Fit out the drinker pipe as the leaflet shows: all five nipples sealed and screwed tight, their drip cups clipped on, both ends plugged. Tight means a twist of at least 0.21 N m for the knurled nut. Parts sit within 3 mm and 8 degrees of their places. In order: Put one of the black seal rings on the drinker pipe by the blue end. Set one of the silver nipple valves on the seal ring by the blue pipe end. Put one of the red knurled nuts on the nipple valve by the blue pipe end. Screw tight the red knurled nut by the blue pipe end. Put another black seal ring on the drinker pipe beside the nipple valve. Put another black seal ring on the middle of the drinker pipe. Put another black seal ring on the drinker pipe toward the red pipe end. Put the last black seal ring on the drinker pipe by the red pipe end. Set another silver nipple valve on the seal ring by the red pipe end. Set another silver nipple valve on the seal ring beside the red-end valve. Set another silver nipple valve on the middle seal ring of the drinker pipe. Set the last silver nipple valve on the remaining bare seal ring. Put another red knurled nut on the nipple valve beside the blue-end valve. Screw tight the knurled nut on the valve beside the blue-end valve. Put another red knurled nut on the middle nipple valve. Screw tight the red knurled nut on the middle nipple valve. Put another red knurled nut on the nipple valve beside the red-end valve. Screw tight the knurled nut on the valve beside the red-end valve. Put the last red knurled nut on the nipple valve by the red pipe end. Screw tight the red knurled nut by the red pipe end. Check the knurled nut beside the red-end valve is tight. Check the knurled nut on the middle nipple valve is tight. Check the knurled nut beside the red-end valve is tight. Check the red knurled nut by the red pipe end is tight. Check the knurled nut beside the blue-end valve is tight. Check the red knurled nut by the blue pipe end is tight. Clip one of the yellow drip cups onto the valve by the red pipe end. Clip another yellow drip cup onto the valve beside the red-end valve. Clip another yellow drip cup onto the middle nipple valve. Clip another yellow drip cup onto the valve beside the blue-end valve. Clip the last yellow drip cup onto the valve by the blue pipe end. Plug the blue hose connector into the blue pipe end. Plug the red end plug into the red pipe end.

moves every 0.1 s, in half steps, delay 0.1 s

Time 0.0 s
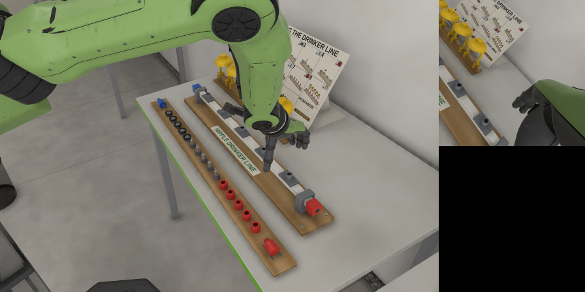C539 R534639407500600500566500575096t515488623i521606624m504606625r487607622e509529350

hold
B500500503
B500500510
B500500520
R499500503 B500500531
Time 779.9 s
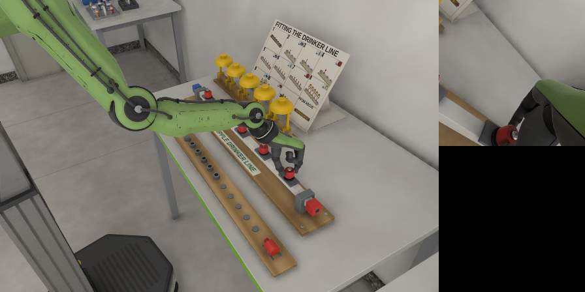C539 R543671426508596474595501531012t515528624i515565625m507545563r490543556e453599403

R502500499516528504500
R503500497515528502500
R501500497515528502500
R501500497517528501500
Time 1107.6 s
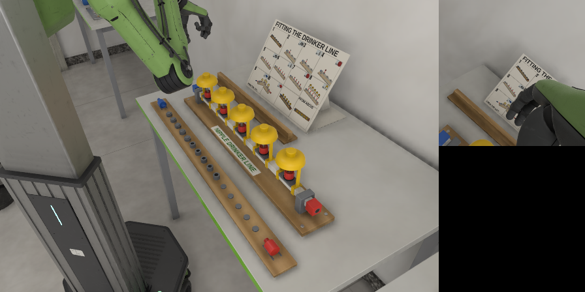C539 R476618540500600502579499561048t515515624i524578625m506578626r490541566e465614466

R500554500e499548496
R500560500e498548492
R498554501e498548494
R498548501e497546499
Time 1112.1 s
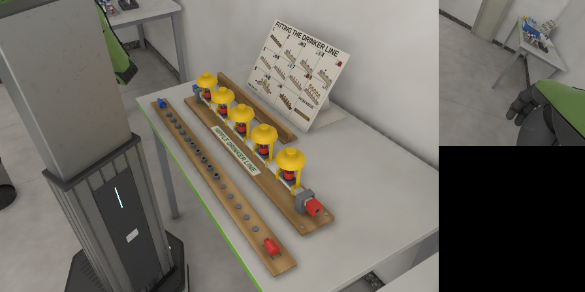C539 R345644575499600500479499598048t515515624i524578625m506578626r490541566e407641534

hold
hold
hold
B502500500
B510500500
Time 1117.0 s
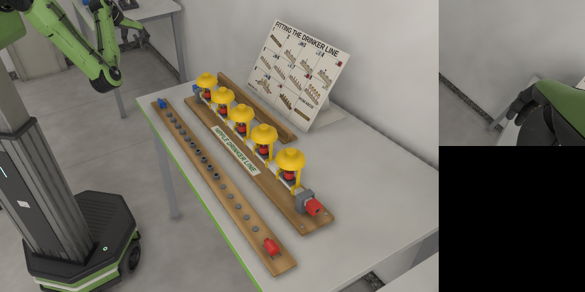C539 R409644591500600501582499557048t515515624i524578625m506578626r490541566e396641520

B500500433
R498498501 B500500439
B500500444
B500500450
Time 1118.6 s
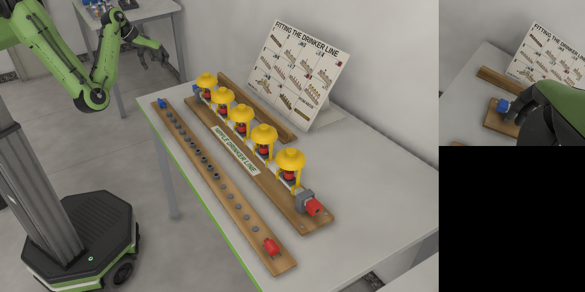C539 R431649554500600501596500528048t515515624i524578625m506578626r490541566e393641487

R500574500503480495500
R500580500502476493500
R498582501503478495500
R499578503501482497500
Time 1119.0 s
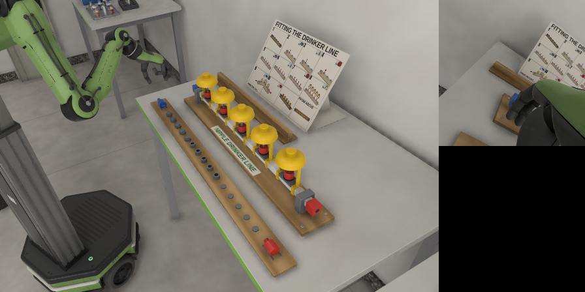C539 R432664554503600502591497542048t515515624i524578625m506578626r490541566e386642477

R499570503501490502500
R501558502499496504500
R502544499
R502532499499500503500
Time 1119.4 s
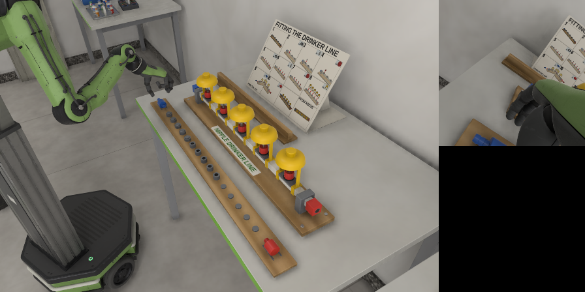C539 R432678554501600502588498547048t515515624i524578625m506578626r490541566e380643474

R502518499
hold
hold
hold
R499510498498500501500
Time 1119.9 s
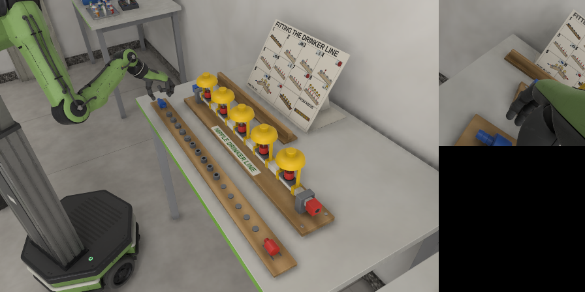C539 R432681554500600502588499548048t515515624i524578625m506578626r490541566e379643475

R499520496499500503500
R497528499497500503500
R497528499499500503500
R498526501499500503500
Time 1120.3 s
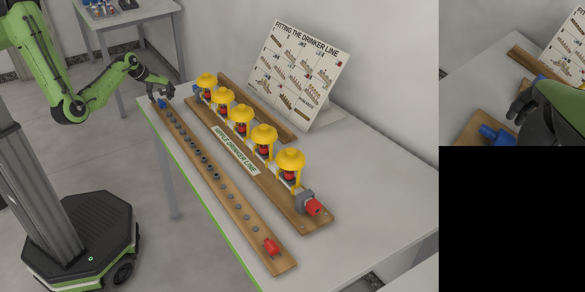C539 R432685553499600500588501548048t515515624i524578625m506578626r490541566e378643475

R498522501499500503500
R501514502
hold
hold
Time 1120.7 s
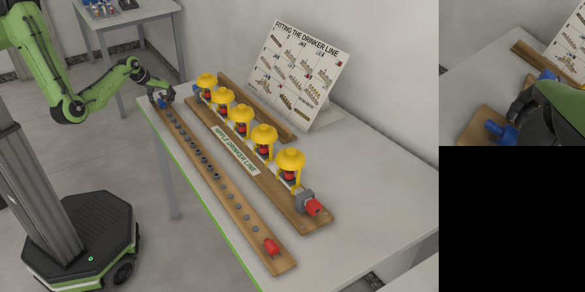C539 R431689553497600500588503548048t515515624i524578625m506578626r490541566e377644476

hold
Rt500505500i500495500m500494500
hold
Ri500495500m500494500
Rt500504500i500495500m500494500
Ri500495500m500494500
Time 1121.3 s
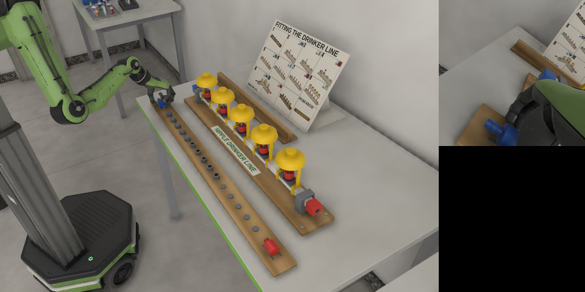C539 R431689553497600500588503548039t515519624i524573625m506572626r490541566e377644476

Rt500504500i500495500m500494500
Rt500504500i500495500m500494499
Rt500504500i500495500m500499499
Rt500499500i500495500
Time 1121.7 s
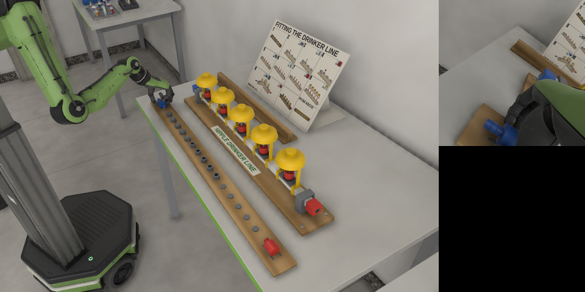C539 R431689553497600500588503548028t515523624i524567625m506566626r490541566e377644476

Rt500501500i499500500m500499500
Rt500506499i499498499m500496499
Rt501513497i499495498m500494498r500500497
Rt501515496i499493498m500493497
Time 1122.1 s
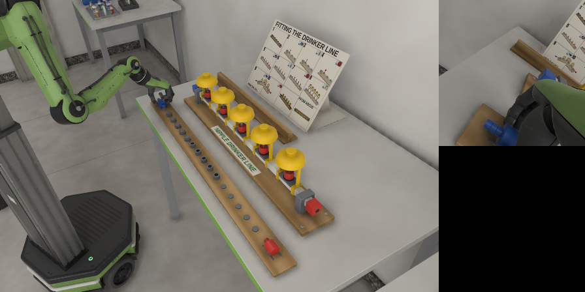C539 R432689553497600500588503548027t515524624i524566625m506565625r490541566e377644476

Rr500500497
Rm500493498r500500497
hold
Rr500500497
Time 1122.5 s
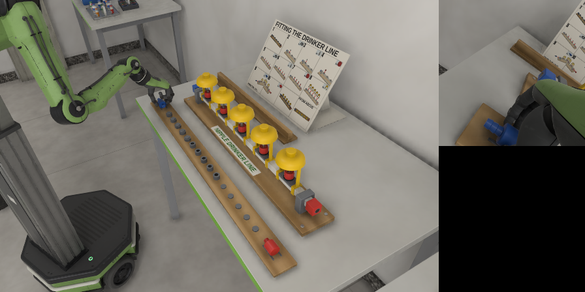C539 R431689553497600500588503548025t515525624i523565625m506565625r490541562e377644476

hold
Rr500501497
hold
hold
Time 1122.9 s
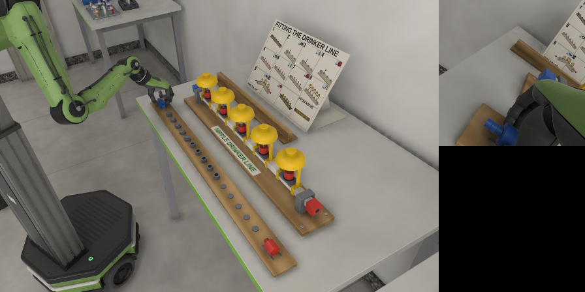C539 R431689553497600500588503548025t516525624i523565625m507565625r490541558e377644476

Rt501523493i499488497m499488495r500501499
Rt503536485i498482493m499481491
Rt504539483i497480492m499480490
Rt505540482m499479490
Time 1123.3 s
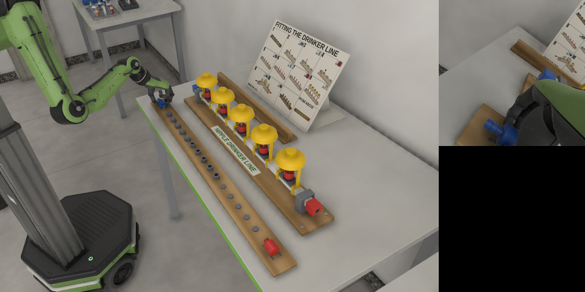C539 R431689553497600500588503548023t515526624i524564625m506564625r490542557e377644476

Ri497481493r500501499
hold
hold
hold
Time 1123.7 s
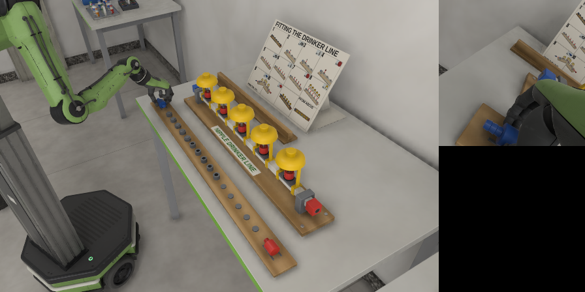C539 R431689553497600500588503548023t515526624i524563625m510564625r490543556e377644476

hold
R500490500
R500480500501500497500
R502470506
R506468513503500497500
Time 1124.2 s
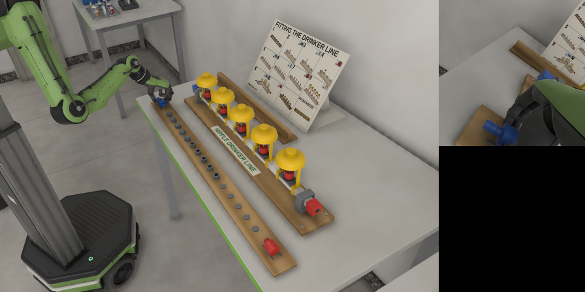C539 R432688553498600500588502548023t515526624i524563625m510564625r490543556e378644476

R515468529502502499500t506540482m495478489
R523470539
R533476546502504499500
R541484546m503482492
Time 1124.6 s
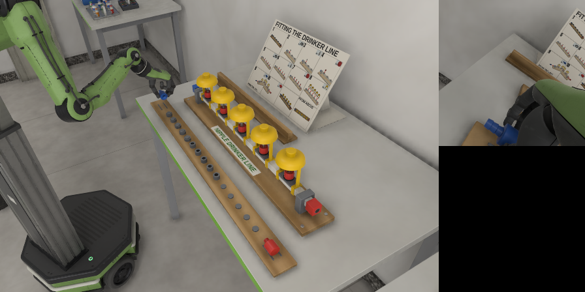C539 R434681558499600501588500547023t516526624i523564625m503562625r490543556e381644481

R550494541503504497500m504485493
R555500537505504496500
R560504532505504494500
R559504530505502494500t502540482m499483492
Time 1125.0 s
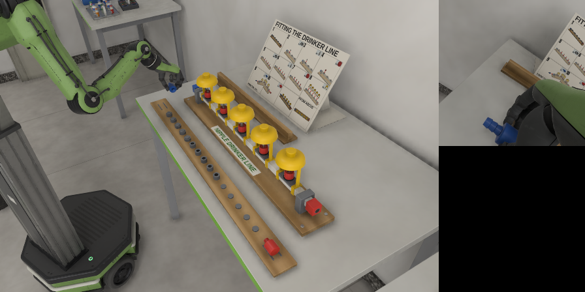C539 R444680567500600503590498544022t518526624i524564625m506561624r490543556e386644491

R556504527504500492500
R551502524
R542500521503500495500
R534498517
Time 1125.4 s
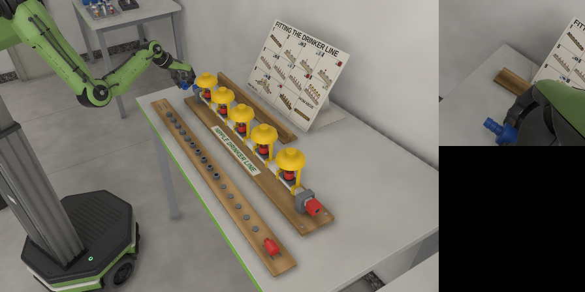C539 R456681573504600506590494544022t517526624i524564625m505561625r490543556e392642498

R527500513501500497500
R522498510501500497500
R512500505t501540482
hold
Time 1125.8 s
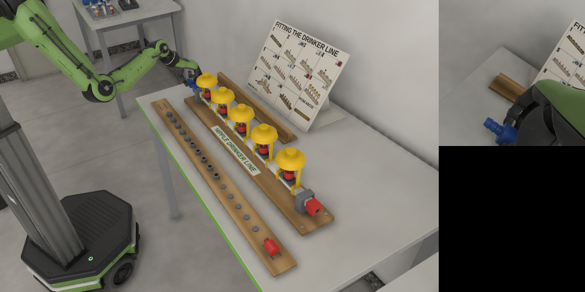C539 R462681576506600507590492543022t517526624i524564625m505561625r490543556e395641502

R500498500
hold
hold
R499500498501498497500
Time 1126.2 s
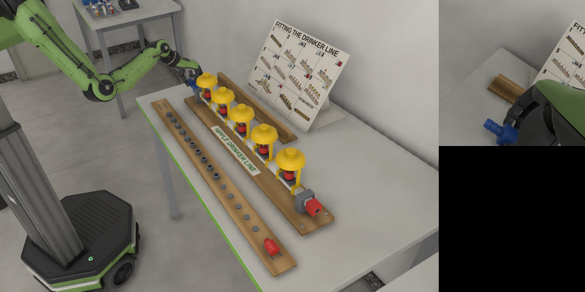C539 R462681577507600507590491543022t516526624i524564625m505562625r490543556e395641502

R501500496503496495500
R500500494504494492500
R500500494504494492500
R498500494502494493500
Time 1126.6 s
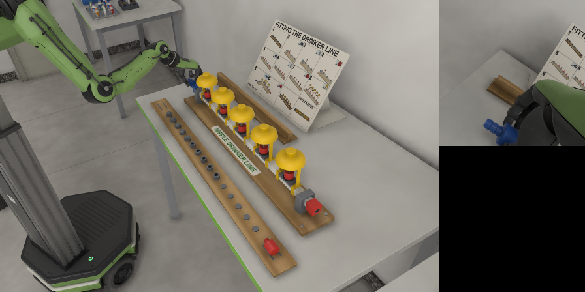C539 R463681576510599509588488545022t516526624i524564625m505562625r490543556e394641500

R499500496502494493500
R499500496502494493500
R498500494503496495500
R499500496503498497500
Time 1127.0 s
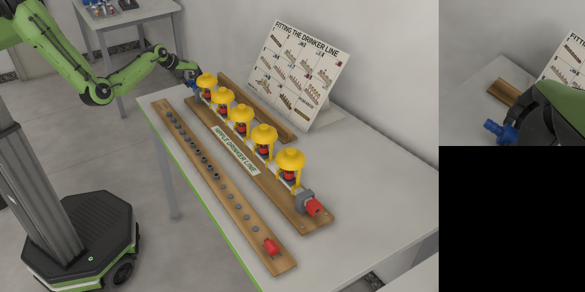C539 R463681575514598511585483549022t516526624i524564625m505562625r490543556e394642497

hold
hold
R501500497498502501500
R503500497
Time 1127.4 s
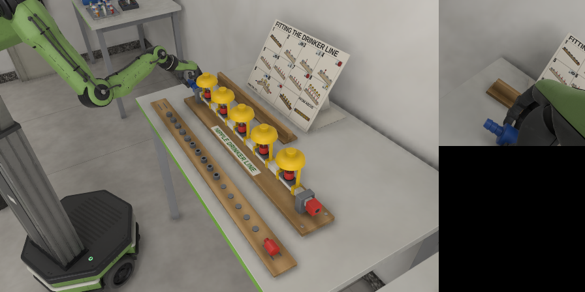C539 R463681575515598512585481549022t516526624i524564625m505562625r490543556e393642495

R505500494
R505500494
R502500493
R502500493
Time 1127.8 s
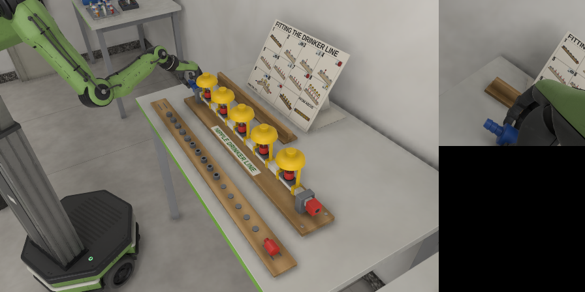C539 R463681574515598511585481549022t516526624i524564625m505562625r490543556e394641495

R506500492501500497500t501540482m500482490
R506500492
R504500492
hold
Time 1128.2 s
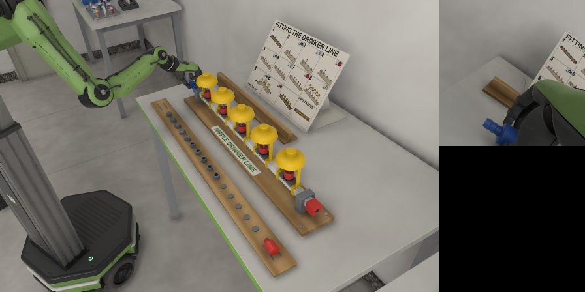C539 R464681573516598512585480548022t516526624i524564625m507562625r490543556e394641493

hold
hold
R503500497
R503500495
R504500492501500497500
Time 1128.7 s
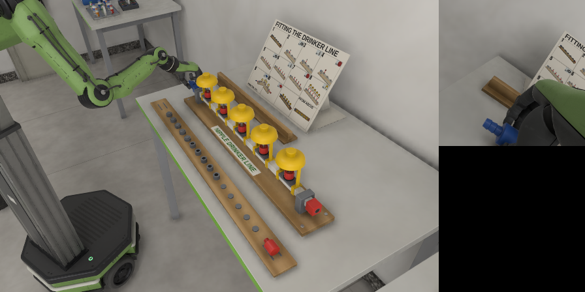C539 R464681572516598512585480548022t516526624i524564625m507562625r490543556e394641493

R506500492
R506500492
R505502490
R505502490499500498500
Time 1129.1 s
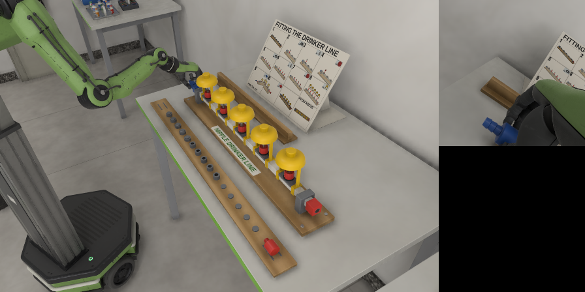C539 R464681572517598513585478548022t517526624i524564625m507562625r490543556e394641492

R505500488
hold
hold
R505502490
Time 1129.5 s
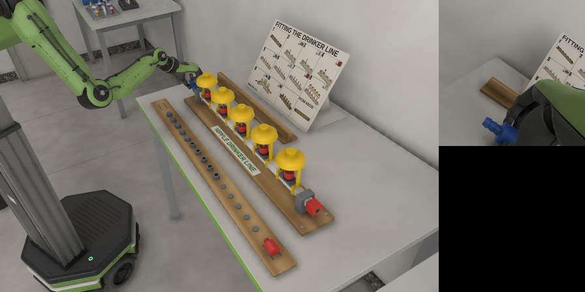C539 R465681571518597514585478548022t518526624i524564625m508562625r490543556e394641491

hold
hold
R505502488t497540482i497481493m498483491
R505504490
R505504488
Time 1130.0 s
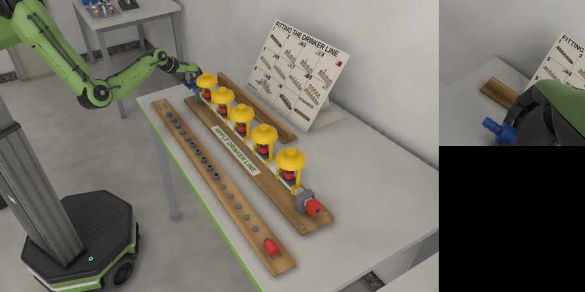C539 R465681571518597514585478548022t518526624i525564625m508562625r490543556e394641491

hold
R505504488
R505504488
hold
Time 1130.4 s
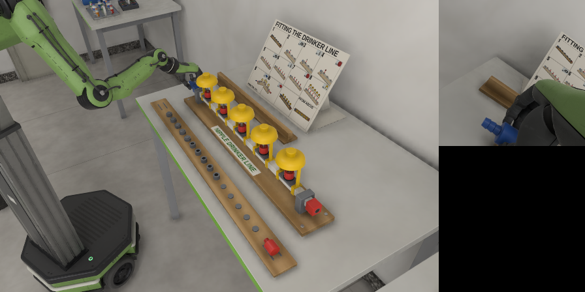C539 R465681571518597513585478548022t518526624i525564625m508562625r490543556e394641491

hold
hold
R505504490499500498500
R507504487i496482493m497482491
hold
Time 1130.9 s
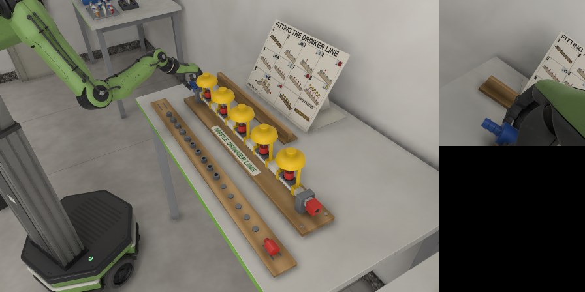C539 R465681570518597514585477548022t517526624i525564625m508562625r490543556e394641490

hold
R504502492498500501500
R503502495
R502500499496500501500
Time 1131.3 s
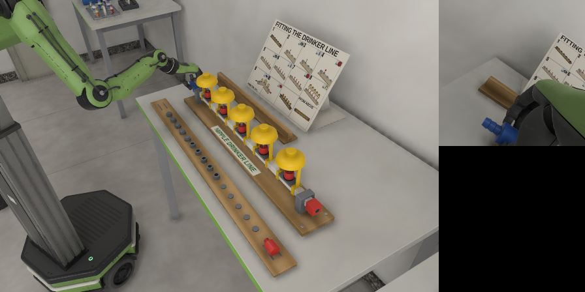C539 R465681570519597514585477548022t517526624i525564625m507562625r490543556e394641490

R501500502
R499500504499500503500
R497500505
hold
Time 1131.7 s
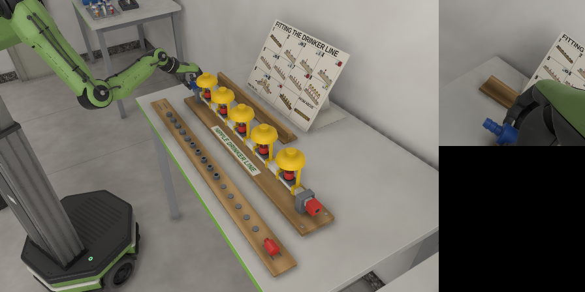C539 R465681571518598513585478548022t516526624i524564625m506562625r490543556e394641491

R499498503498500501500
R497498505
hold
hold
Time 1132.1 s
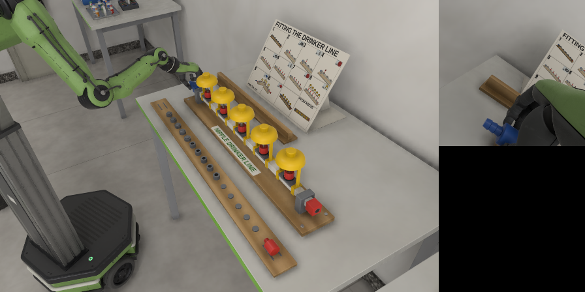C539 R465681571517598512586479548022t515526624i524564625m506562625r490543556e394641492

R497500505
hold
hold
R496500508500498500500
hold
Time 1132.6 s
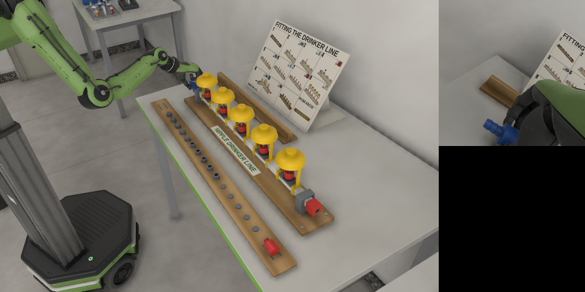C539 R465681571517598512585480548022t515526624i524564625m506562625r490543556e394641492

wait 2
R497500505t499521493i499491497m499491496
R501500502t501500500i500500501m500499500
Rt500499500i500502500m500501500
Rt500498500i500503500m501503500
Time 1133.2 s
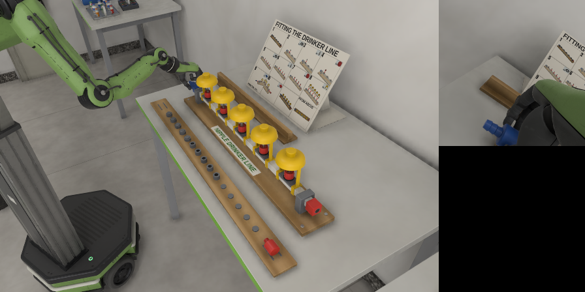C539 R465681571517598512585479548025t515523624i524564626m506563625r490543556e394641492

Rt500498500i500504500m500504500
R498500501500500500500t500495500i500508500m500509500r500499502
Rt501491500i500511500m500513500r500499505
Rt500494500r500499505
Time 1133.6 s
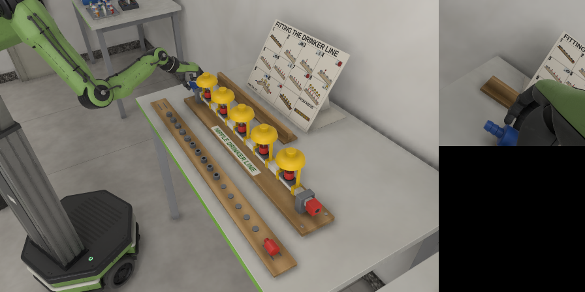C539 R465681571517598512585479548036t514519624i524571625m506570625r490543557e394641492

Ri500505500r500499505
Rr500499505
R500498500r500499504
R499486498501500497500t500501500r500499503
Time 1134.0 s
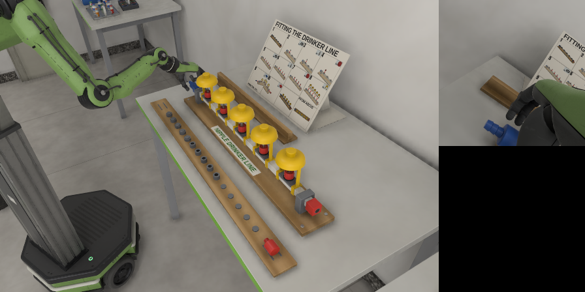C539 R464681571517598512585479548049t515514624i524578625m506578625r490541564e394641492

R497470499
R495454497503500495500
R490442495503500495500
R469438489
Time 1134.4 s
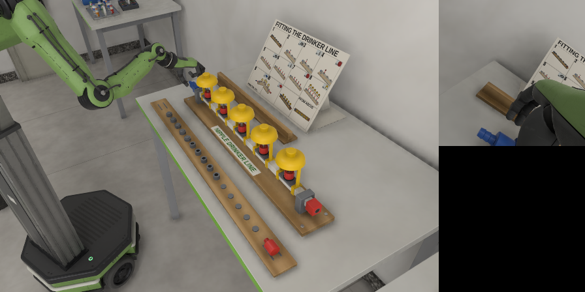C539 R464674571520597514585476548048t515515624i524578625m506578625r490540566e395640490

R447442483498500501500
R426456477495500506500
R415470474493500511500
R412482473491500513500
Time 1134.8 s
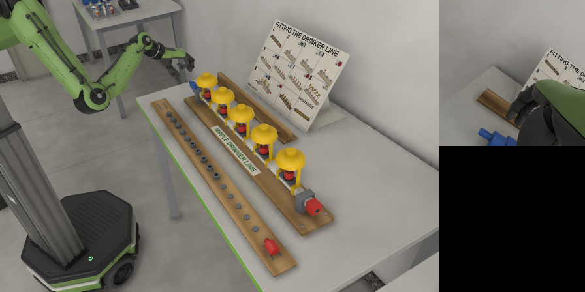C539 R452663567518598512585478548048t515515624i524578625m506578625r490540566e394640484

R416484473491500513500
R424486477491500513500
R433488481493500513500
R447490485493500511500
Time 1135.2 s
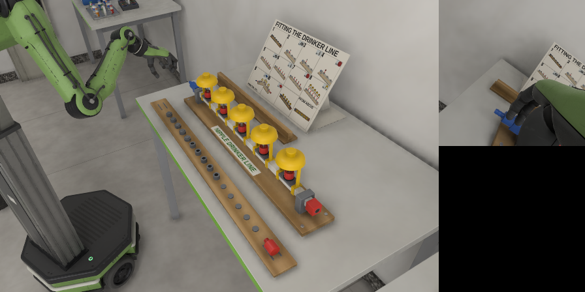C539 R436659561510599507586488549048t515515624i524578625m506578625r490540566e388642481

R461492489494500508500
R477496494
hold
hold
